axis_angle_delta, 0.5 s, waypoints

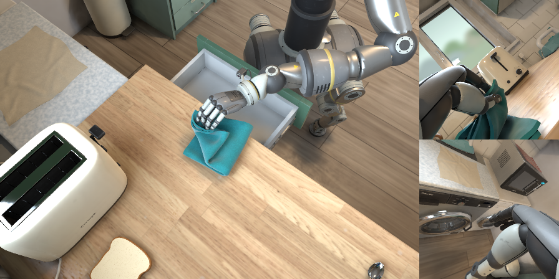R 550 23 1115, 1 0 -100, 100 0 1, 81, tips 13 -10 103, 18 89 104, 3 89 105, -11 90 102, -24 88 86. L 483 555 959, 66 36 -65, -61 -24 -75, 0, tips 22 -41 102, 18 -52 107, 4 -39 102, -11 -40 102, -23 -42 92. Camera 481 965 1696, -1 -43 -90, -99 9 -4

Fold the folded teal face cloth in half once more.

right position: 0.0 0.0 0.0; rotation: -0.25 0.96 0.07 0.3
left position: 0.3 0.8 0.1; rotation: -0.01 0.23 -0.97 14.7; thumb: -0.7 -1.5 -0.7; index: -0.1 1.8 -0.7; middle: 0.0 0.0 0.1; little: 0.0 -0.1 0.0
